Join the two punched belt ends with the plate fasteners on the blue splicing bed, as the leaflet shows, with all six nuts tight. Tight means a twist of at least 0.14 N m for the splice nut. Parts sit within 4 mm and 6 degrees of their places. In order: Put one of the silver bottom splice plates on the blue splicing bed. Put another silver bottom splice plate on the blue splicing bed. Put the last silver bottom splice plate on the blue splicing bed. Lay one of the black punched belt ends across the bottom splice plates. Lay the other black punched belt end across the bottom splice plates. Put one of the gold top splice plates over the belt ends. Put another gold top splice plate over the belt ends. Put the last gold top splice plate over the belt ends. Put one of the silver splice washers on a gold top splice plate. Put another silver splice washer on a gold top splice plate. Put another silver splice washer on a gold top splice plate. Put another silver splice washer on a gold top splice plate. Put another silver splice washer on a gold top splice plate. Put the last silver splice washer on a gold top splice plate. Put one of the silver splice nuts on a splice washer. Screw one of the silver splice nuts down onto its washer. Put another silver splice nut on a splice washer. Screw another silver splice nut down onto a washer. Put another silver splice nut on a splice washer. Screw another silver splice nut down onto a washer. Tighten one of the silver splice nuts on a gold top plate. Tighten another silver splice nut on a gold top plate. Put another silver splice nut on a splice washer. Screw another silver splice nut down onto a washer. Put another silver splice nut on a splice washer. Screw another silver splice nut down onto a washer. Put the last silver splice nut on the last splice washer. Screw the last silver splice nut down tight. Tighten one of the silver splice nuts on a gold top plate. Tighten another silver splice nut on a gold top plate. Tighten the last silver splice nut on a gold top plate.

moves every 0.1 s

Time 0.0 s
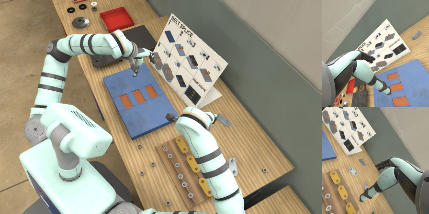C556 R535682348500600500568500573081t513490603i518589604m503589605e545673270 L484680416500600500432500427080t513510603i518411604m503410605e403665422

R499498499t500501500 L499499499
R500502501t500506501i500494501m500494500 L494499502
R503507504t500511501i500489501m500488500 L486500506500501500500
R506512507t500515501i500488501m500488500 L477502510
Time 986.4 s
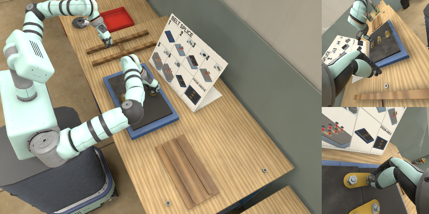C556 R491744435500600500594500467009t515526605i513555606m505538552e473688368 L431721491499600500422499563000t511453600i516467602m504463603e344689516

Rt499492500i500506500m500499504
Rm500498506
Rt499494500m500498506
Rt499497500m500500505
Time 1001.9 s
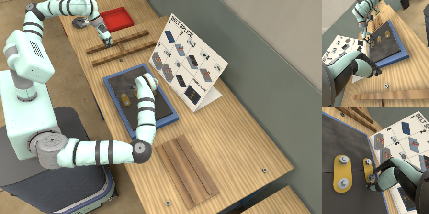C556 R491744434501600499527501596019t513517604i513561606m505537562e480710339 L431721491499600500422499563000t511453600i516467602m504463603e344689516

R500499499501449501500
R499498500500448501500
R499498500500448501500
R499498499500448500500
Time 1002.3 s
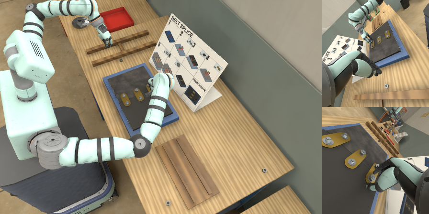C556 R491744434500600499451500587019t513517604i513561606m505537562e479714349 L431721491499600500422499563000t511453600i516467602m504463603e344689516

R498499499500449500500
R498498499500454500500
R498498499500463499500
R499498499499476499500
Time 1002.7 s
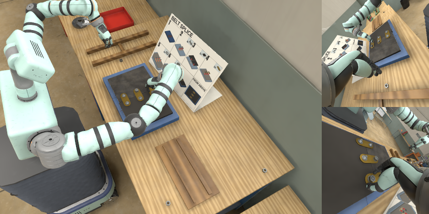C556 R491744435499600501407499537019t513517604i513561606m505537562e473709369 L431721491499600500422499563000t511453600i516467602m504463603e344689516

R499498498499490499500
hold
R499499497499500499500
hold
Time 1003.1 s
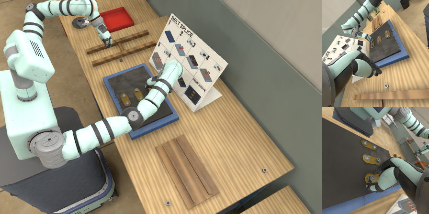C556 R491744435500600500404500528019t513517604i513561606m505537562e471707373 L431721490499600500422499563000t511453600i516467602m504463603e344689516

hold
Rt500505500i500494500
hold
Rt500505500i500493500
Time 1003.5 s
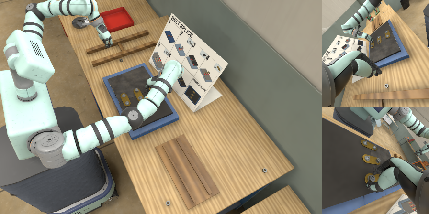C556 R491744435500600500404500528014t513521604i513557606m505537562e471707373 L431721491499600500422499563000t511453600i516467602m504463603e344689516

Rt500504500i500493500
Rt500504500i500494500
Rt500504500i500493500
Rt500504500i500498499
